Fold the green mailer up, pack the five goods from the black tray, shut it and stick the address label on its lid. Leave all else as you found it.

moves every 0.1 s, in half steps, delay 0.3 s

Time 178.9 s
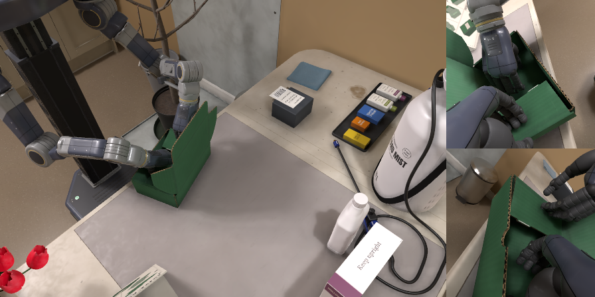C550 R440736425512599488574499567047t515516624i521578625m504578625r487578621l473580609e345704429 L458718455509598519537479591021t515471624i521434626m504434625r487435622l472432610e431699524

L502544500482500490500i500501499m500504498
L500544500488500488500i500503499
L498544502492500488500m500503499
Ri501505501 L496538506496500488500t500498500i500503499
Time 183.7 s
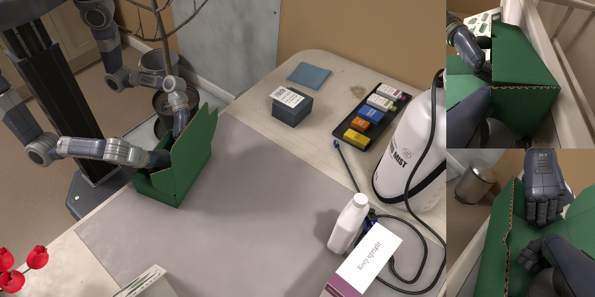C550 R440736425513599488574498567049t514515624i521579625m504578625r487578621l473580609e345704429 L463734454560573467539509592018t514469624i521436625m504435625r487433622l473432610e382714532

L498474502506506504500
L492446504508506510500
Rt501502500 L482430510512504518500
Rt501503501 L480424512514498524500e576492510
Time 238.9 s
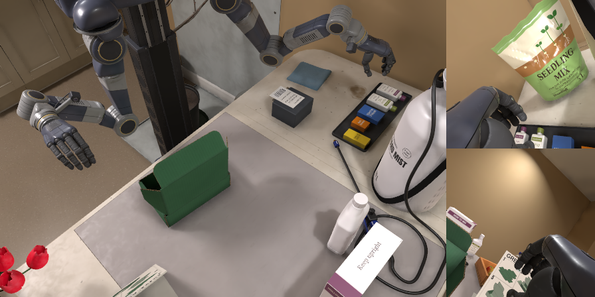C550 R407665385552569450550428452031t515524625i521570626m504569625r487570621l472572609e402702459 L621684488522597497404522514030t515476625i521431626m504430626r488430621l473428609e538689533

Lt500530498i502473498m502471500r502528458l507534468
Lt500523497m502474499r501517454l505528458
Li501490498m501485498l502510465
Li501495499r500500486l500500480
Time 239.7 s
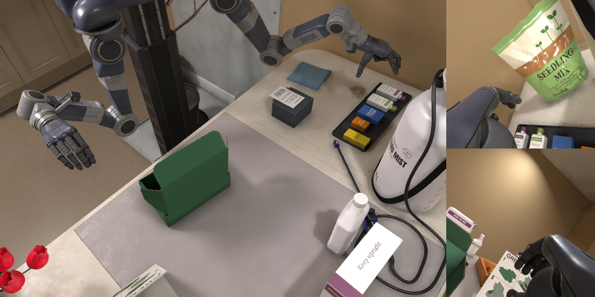C550 R407665385552569450550428452031t515524625i521570626m504569625r487570621l472572609e402702459 L621684488522597497404522514096t515512623i524395624m506394625r490460568l478461562e538689533

R454518488506478512500e444486454 L488526478490474504500t500485501i500512501m500512500
R444522482508474514500 L484530472488470504500t500488500i500508499m500512500
R446522480508474514500 L484530470488468504500t500489500i500508499m500512500
R446522484508474514500 L484530470488468504500t500493500i500510500m500512500
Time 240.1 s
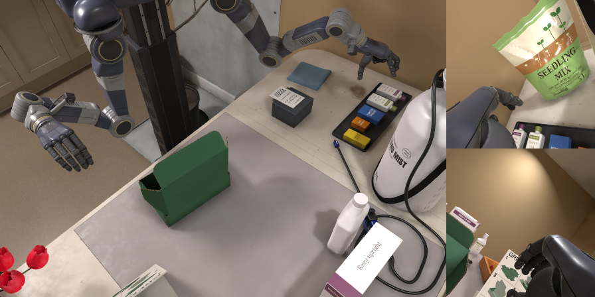C550 R404666385552572454555431454031t515524625i521570626m504569625r487570621l472572609e399702457 L621686487521598495403522506083t515501624i524403627m506401625r491460566l478461560e537690532

R448522486508474516500 L484530470486468504500t500494500i500501500m500502500
R448518486508474516500e434462472 L486532470486468504500t501483498i499506500m500505499r500499498l501500498
R448516486508474516500e420454488 L488532470488470504500t501500500i500501500m500501500r499500500l501500500
R448518486508474514500e414446500 L488530470488470504500t501489499i500509500m500509499r500500499l500500499
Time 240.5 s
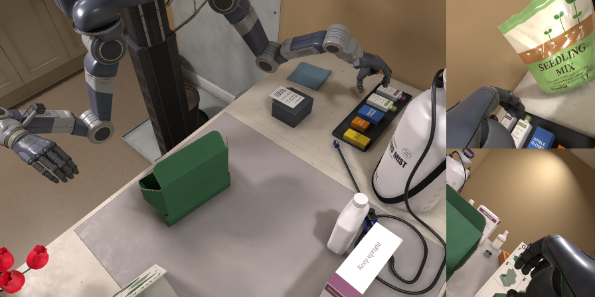C550 R392672381552580470570440463031t515524625i521570626m504569625r487570621l472572609e385697447 L617693480520598491404518481059t515489624i524415626m506416625r491460566l478461560e535692526

R452518488508476514500e422442502 L486528472486468504500t500507501i500503500m500502501r500500501l500500501
R472510494504486508500e454462500 L486530472486468504500i500502500
R492502500 L484532474486468504500
R500500502 L486534476486468504500
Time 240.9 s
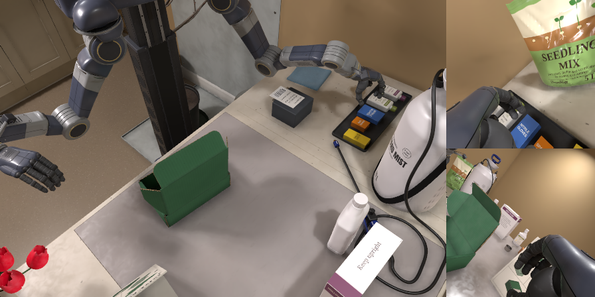C550 R381677378548587485583450475031t515524625i521570626m504569625r487570621l472572609e369687443 L615700472520597486411512457046t516481624i524419626m506420625r490460565l479461559e534692521

L486534476486470506500
R500498502 L486532472488470506500
L488528472488470504500
L492516484492482502500
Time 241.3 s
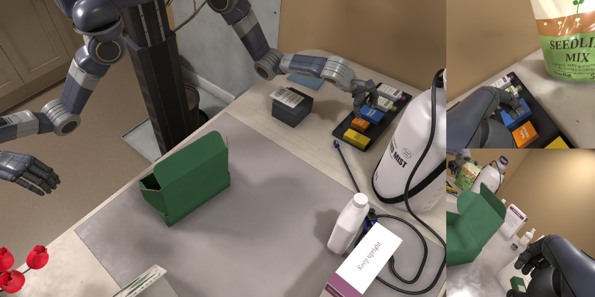C550 R378678377546588488585452478031t515524625i521570626m504569625r487570621l472572609e363682443 L611708466521596481424503435052t515486625i523420626m506419626r490460566l479461560e534691515

L498506496
L500500502
L500498504500500500500
hold
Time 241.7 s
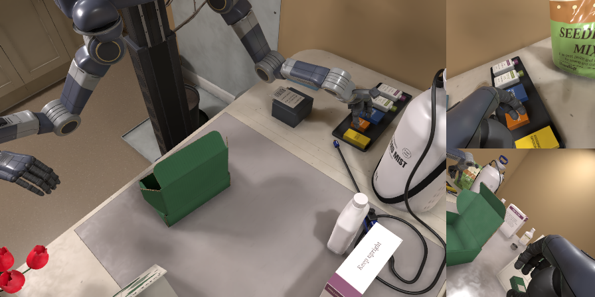C550 R378678377546588488585452478031t515524625i521570626m504569625r487570621l472572609e363682443 L609713461522595478436497423052t515486625i523420626m506419626r490460566l479461560e534690509

L500500502
L502502502
R502500504 L504502502
hold
hold
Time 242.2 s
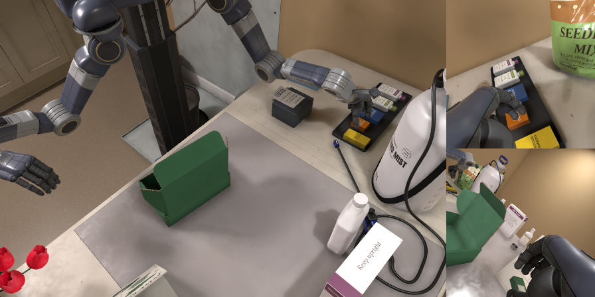C550 R378678377546588488585452478031t515524625i521570626m504569625r487570621l472572609e363682443 L609713461522595478436497423052t515486625i523420626m506419626r490460566l479461560e534690509

R500498502
hold
L500516502
L502550502
L502572502
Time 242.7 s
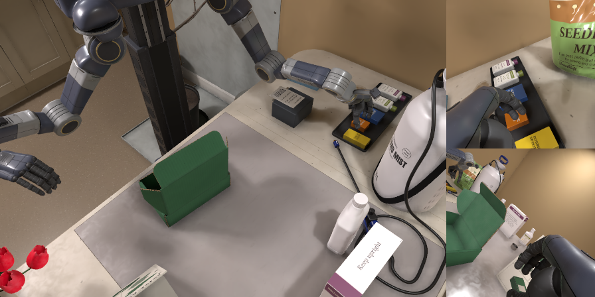C550 R379678377546588488585452478031t515524625i521570626m504569625r487570621l472572609e363682444 L610713461522595478436497424052t515486625i523420626m506419626r490460566l479461560e534690509

L500570500500502500500
L498558500e494506508
L498548502
L500536504
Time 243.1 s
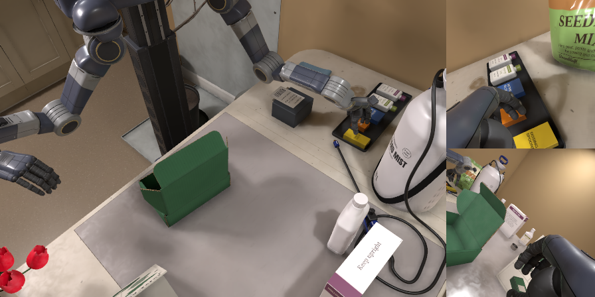C550 R379678377546588488585452478031t515524625i521570626m504569625r487570621l472572609e363682444 L610722461522595478436497423052t515486625i523420626m506419626r490460566l479461560e532691510

L500516502
hold
hold
hold
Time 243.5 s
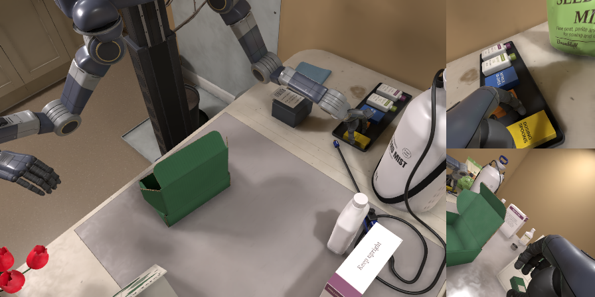C550 R379678377546588488585452478031t515524625i521570626m504569625r487570621l472572609e363682444 L610733461521595478435497424052t515486625i523420626m506419626r490460566l479461560e530692511

Lt500497500i500503500m500504500
Lt500495500i500505500m500505500
Li500505500m500506500
Lt500496500i500506500m500506500
Lt499496500i500506500m500506500
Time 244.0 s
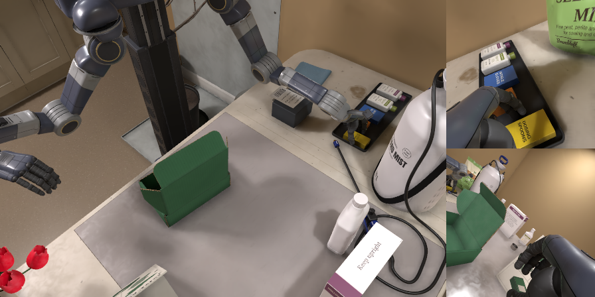C550 R379678377546588488585452478031t515524625i521570626m504569625r487570621l472572609e363682444 L610734461522595478435497424049t515486625i524421626m506421626r490460566l479461560e530692511

Lt499496500i500506500m500506500
Lt500501500i500506500m500506500
Lt500499499i500502499m500501499
Lt500490498i500504499m500503498r500500499l500500499
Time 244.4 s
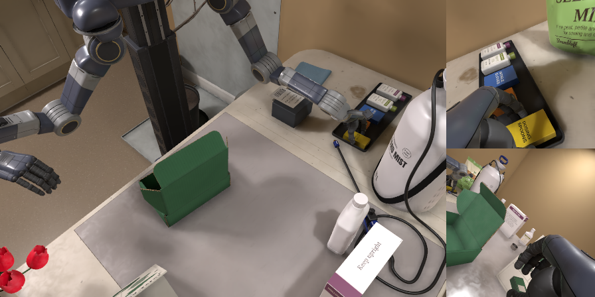C550 R379678377546588488585452478031t515524625i521570626m504569625r487570621l472572609e363682444 L610734461522595478435497424039t515482625i524428626m506428626r490460566l479461560e530692511

Lt501480496i499506498m500506497r500500497l500500497
L498500502t502475495i499510498m500510497l501500497
Lr500500497
Lr500500497l501499498
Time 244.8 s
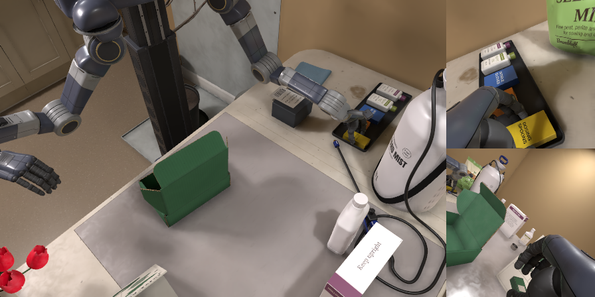C550 R379678377546588488585452478031t515524625i521570626m504569625r487570621l472572609e363682444 L610734461521595478435497424037t515482624i524431625m506430625r490460565l479461559e530692511

Ll500500498
Li499511497r500500497l500500498
L502496502r500500497l500500498
L502472502
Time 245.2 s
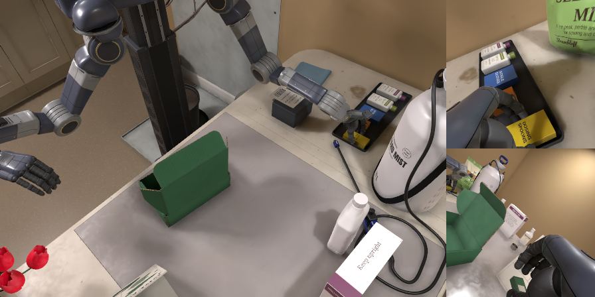C550 R379678377546588488585452478031t515524625i521570626m504569625r487570621l472572609e363682444 L610734461521595478435497424034t516480624i524431625m506431625r490460562l479460556e530693511

L504440502r499499497l500499498
L500418500
L492408500500504500500
L466420500500516500500r500499499l500499499
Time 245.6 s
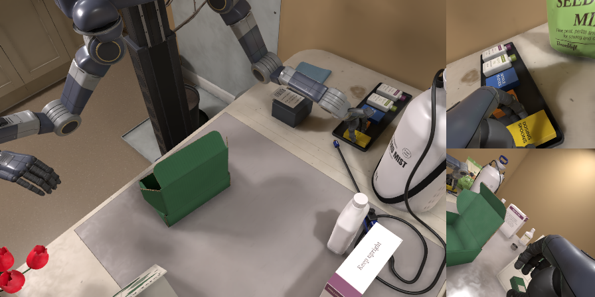C550 R379678377546588488585452478031t515524625i521570626m504569625r487570621l472572609e363682444 L610729461522595478435497424034t515480625i524431625m506431625r491460559l479460553e531692511

L440442504500526500500
L422470506500534502500
L418490506500538502500r500499499l500499499
L418498506500538500500e444530542
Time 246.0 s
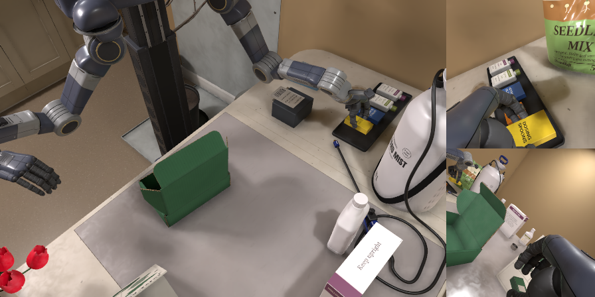C550 R379678377546588488585452478031t515524625i521570626m504569625r487570621l472572609e363682444 L605712460520595476429497429034t515480625i524431625m506431625r490459557l478459552e532691511

L418498504500536500500
L418498502500536500500
L416500502500538500500
L412500502500538500500
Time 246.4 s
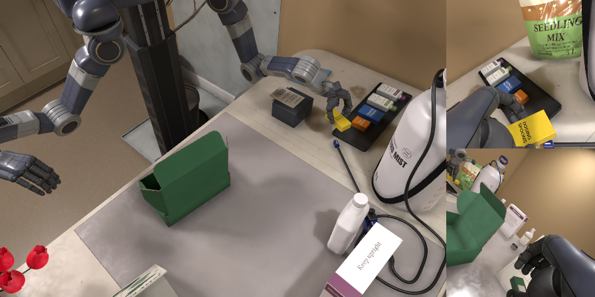C550 R379678377546588488585452478031t515524625i521570626m504569625r487570621l472572609e363682444 L587709461512595472412497452034t515480625i524431625m506431625r490458556l478458551e521698519

L412498502500538500500
L412498502500538502500
L410498502500536502500
L404498498498536500500
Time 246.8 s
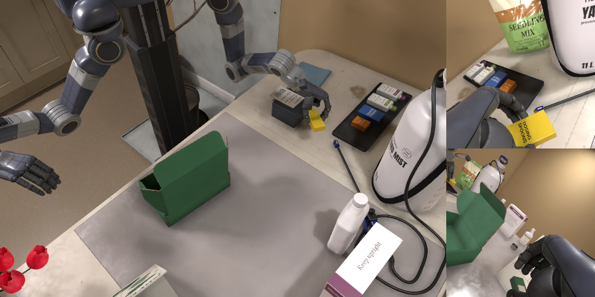C550 R379678377546588488585452478031t515524625i521570626m504569625r487570621l472572609e363682443 L567709461504595470402498479034t515480625i524431625m506431625r490458556l478458551e505702526

L398500494498538500500
L398500494500536500500
L400500492500534500500
L398502488500532502500e448478538
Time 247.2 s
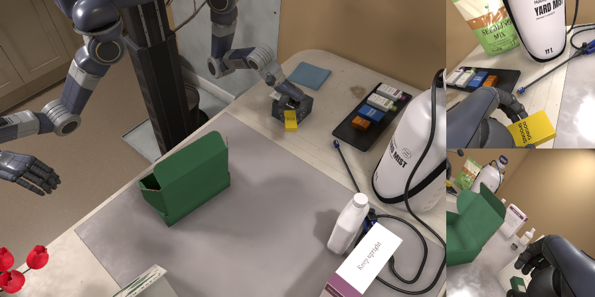C550 R379678377546588488585452478031t515524625i521570626m504569625r487570621l472572609e363682443 L546708461495595469400497507034t515480625i524431625m506431625r490458556l478458551e488703533

L398504486500530502500
L398504484500528500500
L398502482500528500500
L398502482500528502500
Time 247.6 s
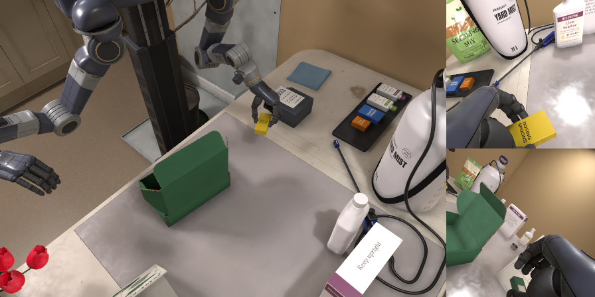C550 R379678377546588488585452478031t515524625i521570626m504569625r487570621l472572609e363682443 L523709458488595472405497532034t515480625i524431625m506431625r490458556l478458551e474698541

L400504480500528502500
L402502470500528500500
L408496458498524502500e544524464
R500498502500500502500 L430496458498516502500e550528448
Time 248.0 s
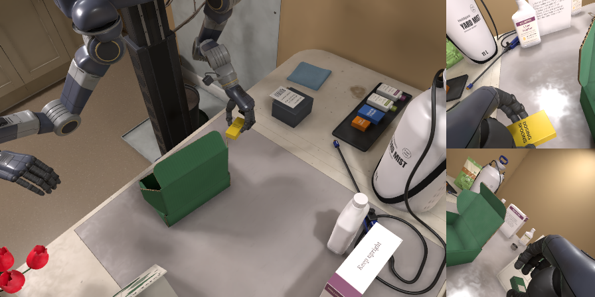C550 R378678377546588488585452478031t515524625i521570626m504569625r487570621l472572609e363682443 L500709454482595475414497551034t515480625i524431625m506431625r490458556l478458551e471695549

L456498466500510502500e556524442
L470502474502506500500e526512456
R502498502 L474502474500506500500e454494478
L468498468500506502500e416482484
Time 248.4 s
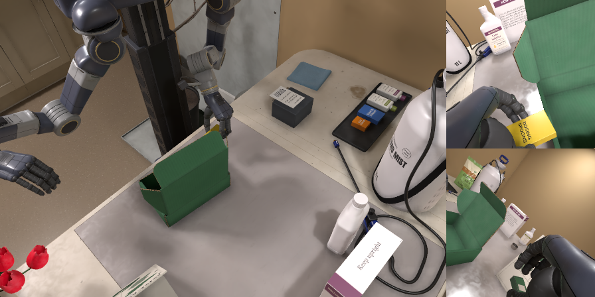C550 R378678377545588488585453478031t515524625i521570626m504569625r487570621l472572609e363682443 L482709446479595478423498564034t515480625i524431625m506431625r490458556l478458551e479700543

L454496450498508502500e410476468
L446496430498510500500e414470450
L442496418498510500500e434474434
L442494414498510500500e446472430
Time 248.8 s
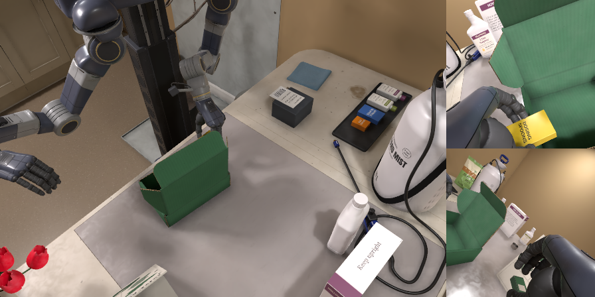C550 R378678377545588488585453478031t515524625i521570626m504569625r487570621l472572609e363682443 L475709438477595480426496567034t515480625i524431625m506431625r490458556l478458551e474699536

L444496416498510500500e440460434
L442496416498510500500
L438498414498510500500
L436502418498510500500
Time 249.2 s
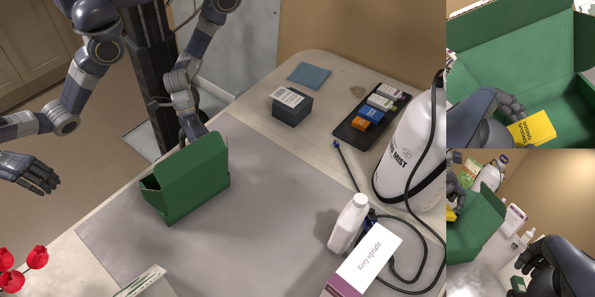C550 R378678377545588488585453477031t515524625i521570626m504569625r487570621l472572609e363682443 L462708420476595482432497573034t515480625i524431625m506431625r490458556l478458551e457693523

L456502448
L484502484498502502500t503477494r500499500
hold
L500500506
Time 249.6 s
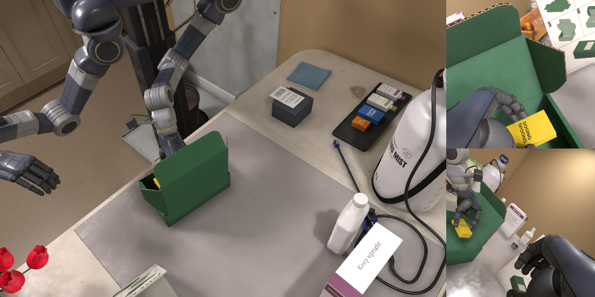C550 R378678377545588488585453478031t515524625i521570626m504569625r487570621l472572609e363682443 L449708401475595484437497578034t515480625i524431625m506431625r490458556l478458551e446682508

L498504504
L498538502
L500576502e526526512
L502592504e532530512
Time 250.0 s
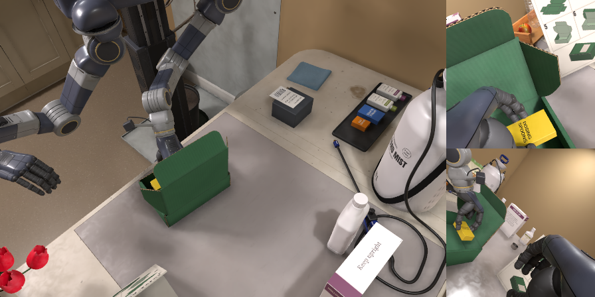C550 R379678377545588488585453478031t515524625i521570626m504569625r487570621l472572609e363682443 L448708401474595483438497578034t516480624i524431625m506431625r490457556l478458551e446681506

L504588506e526524512
L504572504e518516506
L502552502e512510502
L502526502e506504500
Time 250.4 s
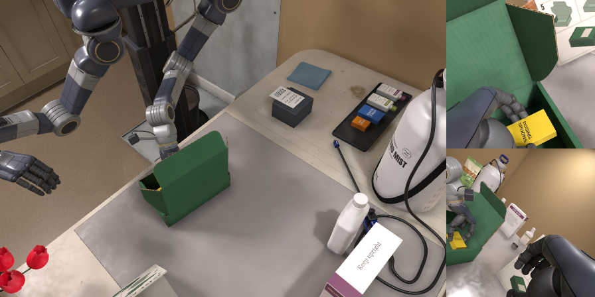C550 R378678377545588488585453478031t515524625i521570626m504569625r487570621l472572609e363682443 L448725401475595483438497578034t516480624i524431625m506431625r490457556l478458551e450685508

L500506502
hold
hold
Lt500488498i499506499m500505499
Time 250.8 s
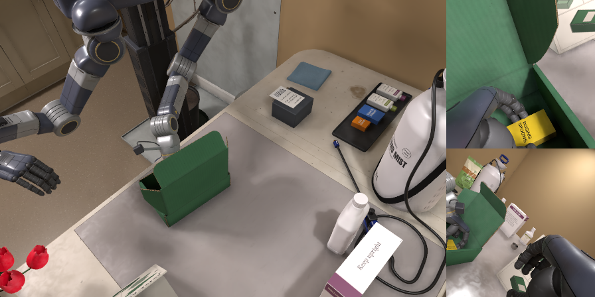C550 R378678377545588488585453478031t515524625i521570626m504569625r487570621l472572609e363682443 L448734401474595483438497578034t516480624i524431625m506431625r490457556l478458551e453688509

Lt500499500i500501500m500501500
Lt500501500i500499500m500499500
Lt500502500i500497500m500497500
Lt500503500i500496500m500496500
Lt500506500i500492500m500492500r500501502l500501501
L502500502t499507500i500491500m500491500r500503503l500501502
Lt499504500r500502506l501502506
Lt499501500l501501503
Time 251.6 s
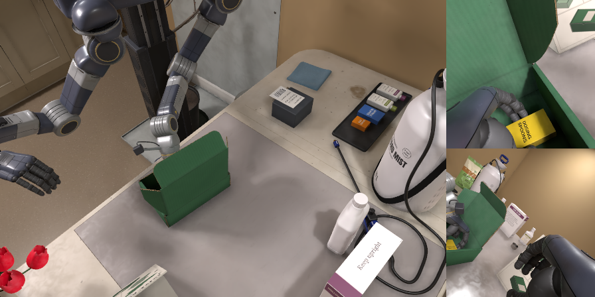C550 R378678377545588488585453478031t515524625i521570626m504569625r487570621l472572609e363682443 L448734401474595483438497578041t516483625i524427626m506427626r490457556l478458551e453688509

L500498502r500500503l501502505
Lr500500502l500501504
Lt500499500r500500502
L500478502r500500502l500500502
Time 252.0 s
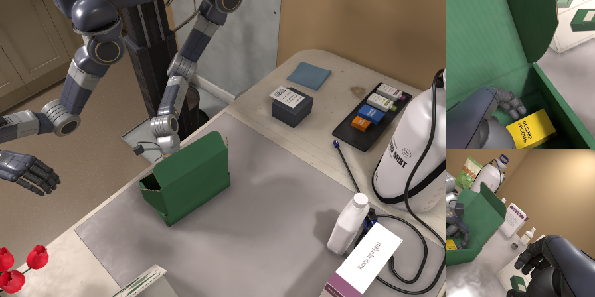C550 R378678377545588488585453478031t515524625i521570626m504569625r487570621l472572609e363682443 L448734401474595483438497578054t515488625i524419626m506419626r490459562l478460555e453688509

L500438500r500500502
L500410500r500500502
L504404506e478480490
L516418524500498500500e488492502
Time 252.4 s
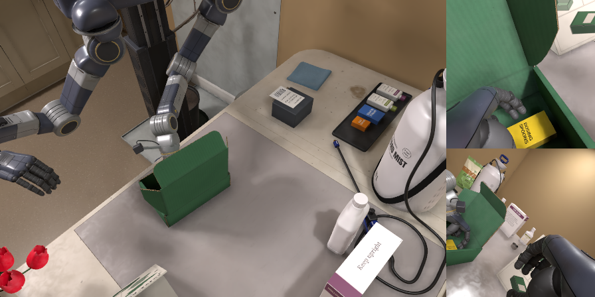C550 R378678377545588488585453478031t515524625i521570626m504569625r487570621l472572609e363682443 L448731401474595483438497578054t515488625i524419626m506419626r490459564l478461559e453688509

L536444552500494500500e502510528
L552470574502490500500e516526550
L558492586502490500500e536538560
L562502592502490500500e558546564
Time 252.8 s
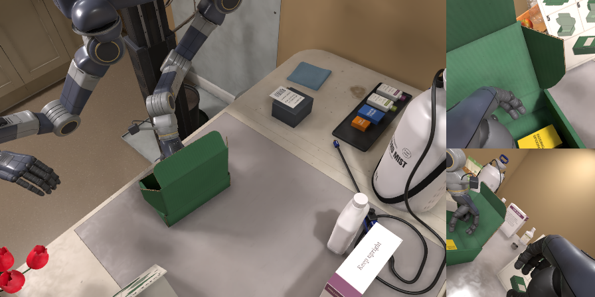C550 R378678377545588488585453478031t515524625i521570626m504569625r487570621l472572609e363682443 L451712404475595482436497577054t515488625i524419626m506419626r490459566l478461559e448684509

L566500592502490500500e572546562
L566498592502490500500e584544558
L564500592502490498500e614544552
L560498582502490498500e636536536
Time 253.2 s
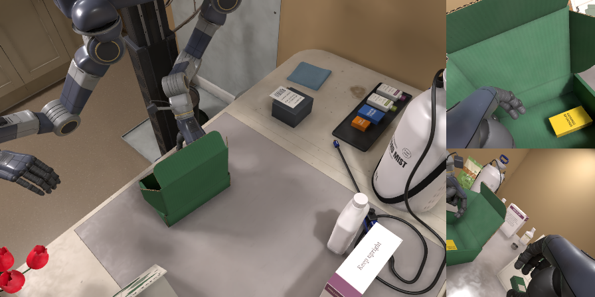C550 R378678377545588488585453478031t515524625i521570626m504569625r487570621l472572609e363682443 L464710423476595481431497572054t515487625i524419626m506419626r490459566l478461559e457692522

L552496560502492500500e646522508
L542496542502494500500e660508478
L540496538502492500500e654492472
L554498544502488500500e626478494
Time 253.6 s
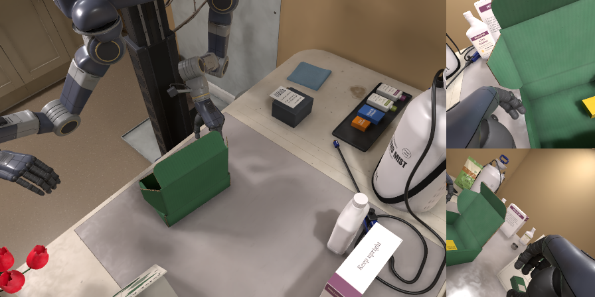C550 R378678378545588488585453478031t515524625i521570626m504569625r487570621l472572609e363682443 L477709440478595479426497567054t515487625i524419626m506419626r490459566l478461559e482702533

L576500548504482500500e606470518
L592502546504478500500e588466534
L600506538504474500500e568466544
L604506528504472500500
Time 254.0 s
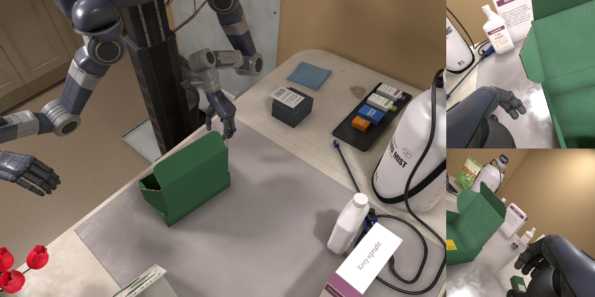C550 R378678377545588488585453478031t515524625i521570626m504569625r487570621l472572609e363682443 L488708449480595478421497561054t515487625i524419626m506419626r490459566l478461559e515700529

L606502524504472500500
L606500522504472498500
L606498520504472498500
L604500520502470498500
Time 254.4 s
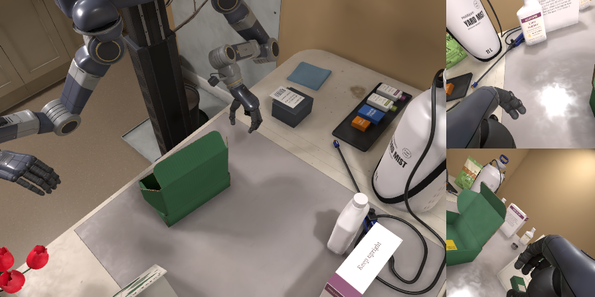C550 R379678377545588488585453478031t515524625i521570626m504569625r487570621l472572609e363682443 L510709456484596477410495544054t515487625i524419626m506419626r490459566l478461559e531693538

L600502522502470498500
L598504522504468498500
L600502522504466498500
L600502522502464498500e502500496
